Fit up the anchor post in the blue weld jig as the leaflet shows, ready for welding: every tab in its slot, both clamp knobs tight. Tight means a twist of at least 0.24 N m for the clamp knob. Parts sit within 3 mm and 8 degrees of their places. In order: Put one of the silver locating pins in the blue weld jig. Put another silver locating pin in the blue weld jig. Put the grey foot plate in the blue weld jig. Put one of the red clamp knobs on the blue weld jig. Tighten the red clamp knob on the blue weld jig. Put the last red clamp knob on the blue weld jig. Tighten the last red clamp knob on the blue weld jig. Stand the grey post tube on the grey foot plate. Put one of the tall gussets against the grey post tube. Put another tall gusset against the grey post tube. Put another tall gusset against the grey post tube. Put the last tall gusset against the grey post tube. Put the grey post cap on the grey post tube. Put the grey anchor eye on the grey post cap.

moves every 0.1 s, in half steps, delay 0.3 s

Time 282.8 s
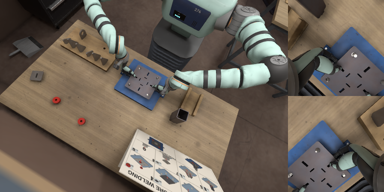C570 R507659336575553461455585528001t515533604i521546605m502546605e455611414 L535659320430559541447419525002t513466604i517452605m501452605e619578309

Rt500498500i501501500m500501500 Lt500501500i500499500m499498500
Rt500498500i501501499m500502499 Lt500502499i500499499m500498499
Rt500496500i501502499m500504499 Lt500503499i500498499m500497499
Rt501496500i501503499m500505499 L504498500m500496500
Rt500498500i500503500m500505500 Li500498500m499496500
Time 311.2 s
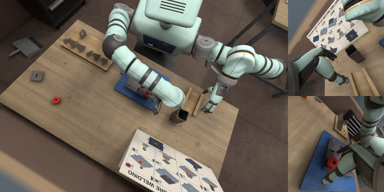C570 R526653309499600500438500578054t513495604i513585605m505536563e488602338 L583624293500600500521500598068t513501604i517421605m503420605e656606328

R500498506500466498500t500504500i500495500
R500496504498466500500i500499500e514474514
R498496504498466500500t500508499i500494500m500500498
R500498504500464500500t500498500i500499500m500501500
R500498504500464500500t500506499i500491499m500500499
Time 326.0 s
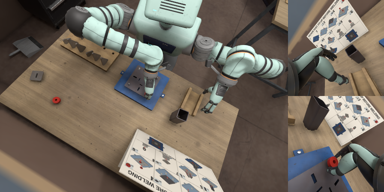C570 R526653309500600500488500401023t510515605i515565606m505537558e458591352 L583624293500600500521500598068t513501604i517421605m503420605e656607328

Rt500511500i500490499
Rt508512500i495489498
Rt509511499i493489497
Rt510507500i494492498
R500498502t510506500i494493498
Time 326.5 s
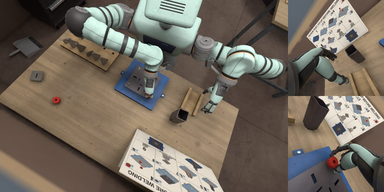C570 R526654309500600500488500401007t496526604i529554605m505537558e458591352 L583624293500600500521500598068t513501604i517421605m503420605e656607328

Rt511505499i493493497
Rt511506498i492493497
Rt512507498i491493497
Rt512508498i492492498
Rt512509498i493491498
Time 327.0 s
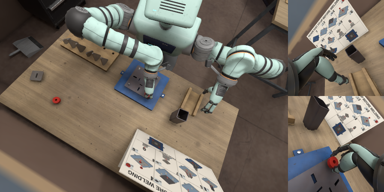C570 R526654309500600500488500401012t501523604i524557605m505537558e458591352 L583624293500600500521500598068t513501604i517421605m503420605e656607328

Rt511511497i495490498
hold
Rt504498500i498502500
Rt502495500i499505500
Rt499495500i500504500
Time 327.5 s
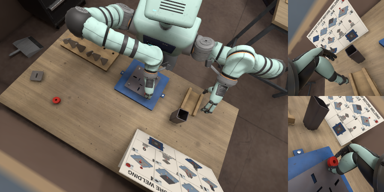C570 R526654309500600500488500401017t513520605i512561606m505537558e458591352 L583624293500600500521500598068t513501604i517421605m503420605e656607328

Rt492497500i507502500
Rt484502500i514497500
Rt482507500i517493500
Rt487510499i511492500
Rt497511499i504491499
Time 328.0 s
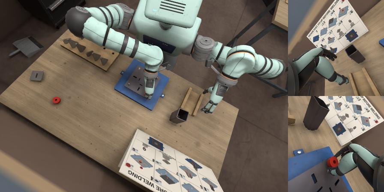C570 R526654309500600500488500401023t507515605i519564606m505537558e458591352 L583624293500600500521500598068t513501604i517421605m503420605e656607328

Rt505512500i496489498
Rt509512500i494488497
Rt509507500i494492498
Rt510506500
Rt510506500i493493498
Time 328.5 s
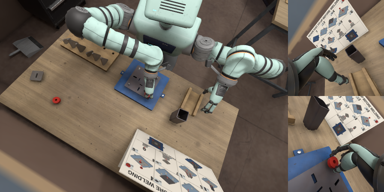C570 R526654310500600500488500401007t497526604i528554605m505537558e458591352 L583624293500600500521500598068t513501604i517421605m503420605e656607328

Rt511506499i492493498
Rt512507498i491494497
Rt513508497i492493497
Rt513509497i493491497
Rt511510497i494490497
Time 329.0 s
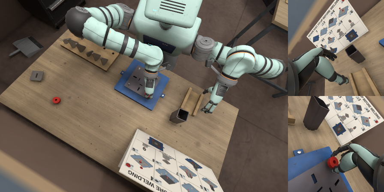C570 R526654309500600500488500401013t502522605i522558606m505537558e458591352 L583624293500600500521500598068t513501604i517421605m503420605e656607328

Rt509511497i496489498
Rt504499500i497501500
Rt502496500i498504500
Rt501495500i499504500
Rt495497500i504503500
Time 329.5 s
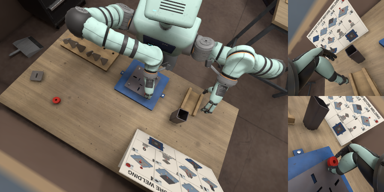C570 R526654309500600500488500401017t513519604i512561606m505537558e458591352 L583624293500600500521500598068t513501604i517421605m503420605e656607328

Rt487500500i512499500
Rt482506500i517494500
Rt484509499i515492500
Rt493510499i507491499
Rt503511500i499490499
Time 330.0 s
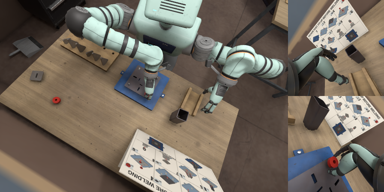C570 R526654309500600500488500401021t502516605i523563606m505537558e458591352 L583624293500600500521500598068t513501604i517421605m503420605e656607328

Rt508512500i493488498
Rt510508500
Ri494493498
Rt510506500i494493498
Rt511506499i493493497
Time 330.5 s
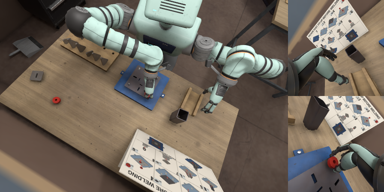C570 R526654310500600500488500401007t497526604i528554606m505537558e458591352 L583624293500600500521500598068t513501604i517421605m503420605e656607328

Rt512506498i492493497
Rt512507498i491493497
Rt512509497i491492497
Rt511510497i492491497
Rt510511497
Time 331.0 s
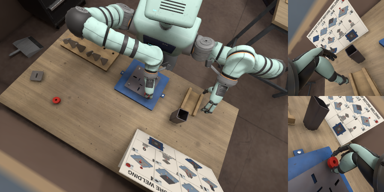C570 R526654309500600500488500401014t504521605i521558606m505537558e458591352 L583624293500600500521500598068t513501604i517421605m503420605e656607328

Rt505500500i497500500
Rt503497500i499503500
Rt501495500i499504500
Rt498496500i502503500
Rt490499500i508501500
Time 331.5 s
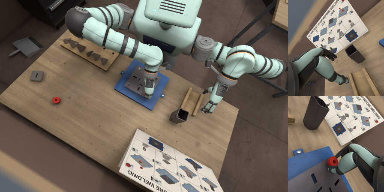C570 R526654309500600500488500401019t514518605i512562605m505537558e458591352 L583624293500600500521500598068t513501604i517421605m503420605e656607328

Rt483504500i515496500
Rt482508499i516492500
Rt489510499i510492500
Rt499511500i502491499
Rt507512500i496489498
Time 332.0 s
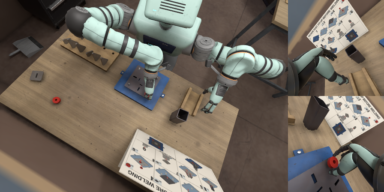C570 R526654309500600500488500401019t499518605i526561606m505537558e458591352 L583624293500600500521500598068t513501604i517421605m503420605e656607328

Rt509512500i493488498
Rt509507500i494492498
Rt510506500
Rt510505499i493493497
Rt512506498i492493497
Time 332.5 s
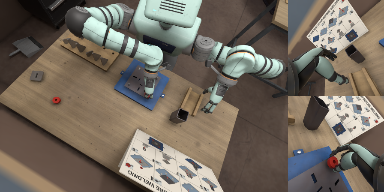C570 R526654309500600500488500401007t497526605i528554606m505537558e458591352 L583624293500600500521500598068t513501604i517421605m503420605e656607328

Rt513506498i492493497
Rt513508498i492492498
Rt512509498i492491498
Rt511511497
Rt509511497i496489497
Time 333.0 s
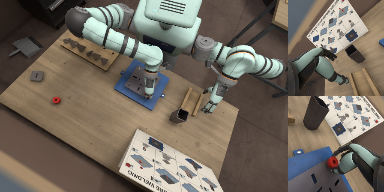C570 R526654309500600500488500401016t506520605i519560606m505537558e458591352 L583624293500600500521500598068t513501604i517421605m503420605e656607328

Rt505498500i497501500
Rt502495500i498504500
Ri500504500
Rt494498500i506502500
Rt486502500i513498500
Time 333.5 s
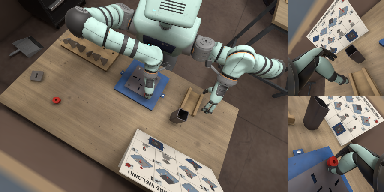C570 R526654309500600500488500401021t514517605i511563606m505537558e458591352 L583624293500600500521500598068t513501604i517421605m503420605e656607328

R498498502t482507500i517494500
Rt486509499i513492499
Rt495510499i506491499
Rt504511500i498489499
Rt508512500i493488498
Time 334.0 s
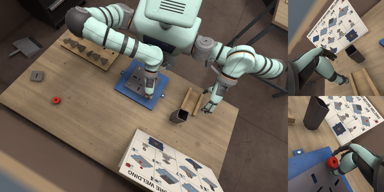C570 R526654309500600500488500401016t496520605i528560606m505537558e458591352 L583624293500600500521500598068t513501604i517421605m503420605e656607328

Rt509507500i493492498
Rt509506500
Rt510506499i494493497
Rt511506499i493493497
Rt512506498i492493497
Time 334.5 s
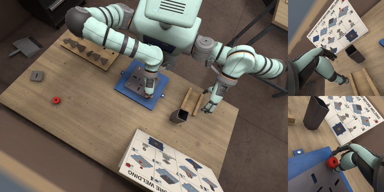C570 R526654309500600500488500401008t498526605i527554606m505537558e458591352 L583624293500600500521500598068t513501604i517421605m503420605e656607328

Rt513507498i492493497
Rt513508498i492492498
Rt512510498i493490498
Rt510511497
Rt505500500i496500500
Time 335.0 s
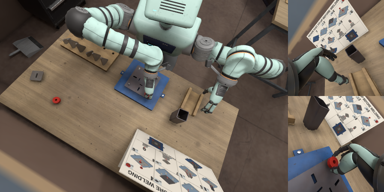C570 R526654309500600500488500401016t507520605i518560605m505537558e458591352 L583624293500600500521500598068t513501604i517421605m503420605e656607328

Rt503497500i498503500
Rt502496500i499504500
Rt497497499i503503499
Rt488499499i510500499
Rt482505500i516495500
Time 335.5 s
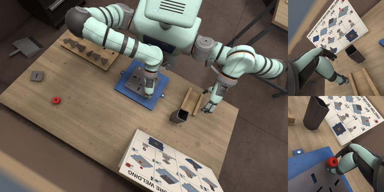C570 R526654309500600500488500401021t514517605i512564606m505537558e458591352 L583624293500600500521500598068t513501604i517421605m503420605e656607328

Rt483508499i515492500
Rt491510499i508491500
Rt501511500i500490499
Rt508512500i495489498
Rt509511500i494489498
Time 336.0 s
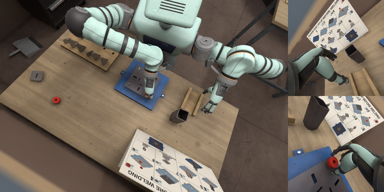C570 R526654309500600500488500401013t495522604i529558605m505537558e458591352 L583624293500600500521500598068t513501604i517421605m503420605e656607328

Rt509506500i494492498
Rt510505500i494493498
Rt511505499i493493497
Rt512506498i492494497
Rt512507498i491493497
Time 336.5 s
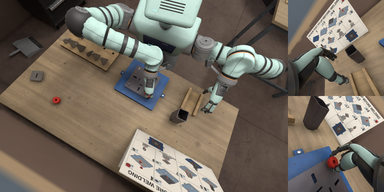C570 R526654309500600500488500401008t498526605i527554606m505537558e458591352 L583624293500600500521500598068t513501604i517421605m503420605e656607328

Rt513508498i492492498
Rt512509498i493491498
Rt511510497i495490497
Ri497489498
Rt504498500i497502500
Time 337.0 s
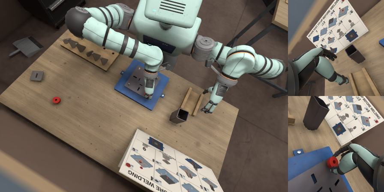C570 R526654309500600500488500401016t508520605i516560606m505537558e458591352 L583624293500600500521500598068t513501604i517421605m503420605e656607328

Rt502495500i498505500
Rt499496500i500504500
Rt492498500i507502500
Rt485503500i515497500
Rt482507500i517493500
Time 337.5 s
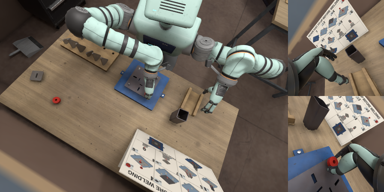C570 R526654309500600500488500401022t514516605i511564606m505537558e458591352 L583624293500600500521500598068t513501604i517421605m503420605e657607328

Rt487509499i511492499
Rt496510500i503491499
Rt505512500i496489498
Rt509512500i494488498
Rt510507500i495492498
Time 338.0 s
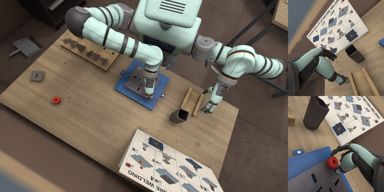C570 R526654309500600500488500401011t494524604i529556605m505537558e458591352 L583624293500600500521500598068t513501604i517421605m503420605e656607328

Rt510506500i495493498
Rt510505500i493493498
R500498504t511505499i492494498
Rt512506498i491493497
Rt513507498i492493497
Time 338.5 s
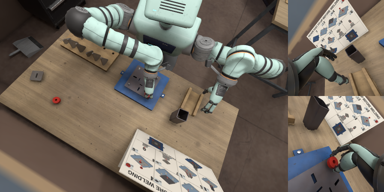C570 R526654309500600500488500401008t499525605i527555606m505537558e458591352 L583624293500600500521500598068t513501604i517421605m503420605e656607328

Rt513508497i493491497
Rt512509497i494490497
Ri496489498
Rt505498500i497501500
Rt502495500i498504500
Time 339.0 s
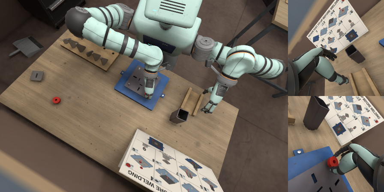C570 R526654309500600500488500401016t510520604i515560605m505537558e458591352 L583624293500600500521500598068t513501604i517421605m503420605e656607328

Rt501495500i499504500
Rt495496500i504502500
Rt488500500i512499500
Rt482506500i517494500
Rt484509499i514492500
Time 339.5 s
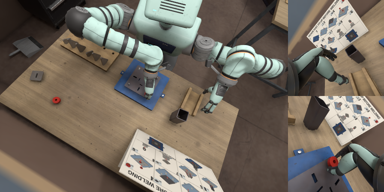C570 R526654310500600500488500401023t513516604i512565606m505537558e458591352 L583624293500600500521500598068t513501604i517421605m503420605e656607328

Rt493510500i507491500
Rt503511500i499490499
Rt508512500i494488498
Rt510508501i494491498
Rt509506500i494492498
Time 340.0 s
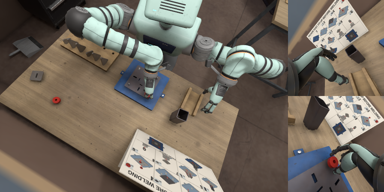C570 R526654310500600500488500401009t496525604i529555606m505537558e458591352 L583624293500600500521500598068t513501604i517421605m503420605e656607328

Rt509506499i493493497
Rt510506499i492493497
R498498502t511506498i492493497
Rt512507498i492493497
Rt512509497i492492497
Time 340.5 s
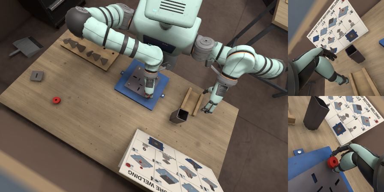C570 R526654310500600500488500401010t500524605i525556606m505537558e458591352 L583624293500600500521500598068t513501604i517421605m503420605e656607328

Rt511510497i492491497
Rt509511497i495490498
Rt504499500i496500500
Rt502497499i498503500
Rt501495500i499504500
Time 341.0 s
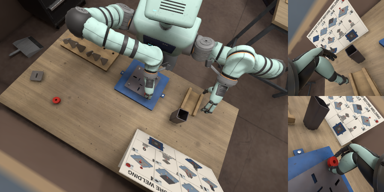C570 R526654309500600500488500401016t512520605i513560605m505537558e458591352 L583624293500600500521500598068t513501604i517421605m503420605e656607328

Rt498496500i502503500
Rt490499500i509501500
Rt483504500i515496500
Rt482508500i516492500
Rt489509500i510491500
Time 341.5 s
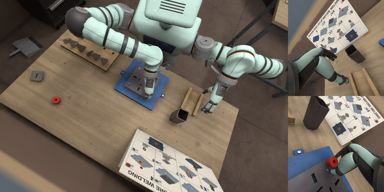C570 R526654310500600500488500401023t511515605i515565606m505537558e458591352 L583624293500600500521500598068t513501604i517421605m503420605e656607328

Rt499510500i502490499
Rt507512500i495489498
Rt509512499i493489497
Rt509507500i494492498
Rt510506500i494493498
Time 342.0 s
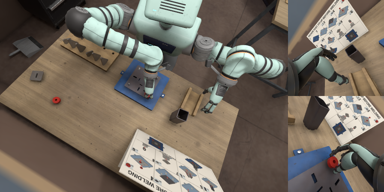C570 R526654310500600500488500401007t496526605i529554605m505537558e458591352 L583624293500600500521500598068t513501604i517421605m503420605e656607328

Rt510505500i493493498
Rt511506498i492493497
Rt512507498i492493497
Rt513508497i492492497
Rt512509497i492491497
